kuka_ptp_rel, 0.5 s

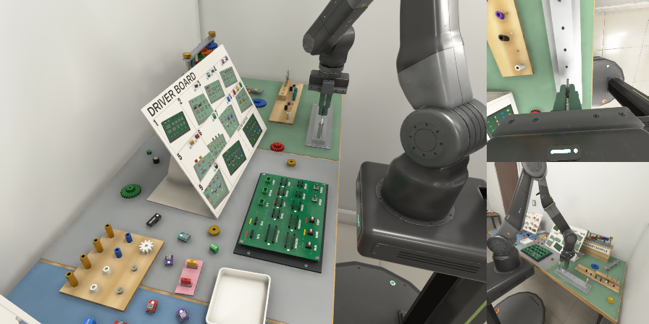R joints 45 35 107 0 37 45, 287 -322 881, 0 0 -100, -100 0 0, 5. Torso joints 460. Camera 305 602 1372, 20 -76 -62, -97 -26 1

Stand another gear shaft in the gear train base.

PTP_REL {A1 -0.01, A2 1.65, A3 0.32, A4 -0.01, A5 -1.98, A6 0.03}
GRIP(0.0)
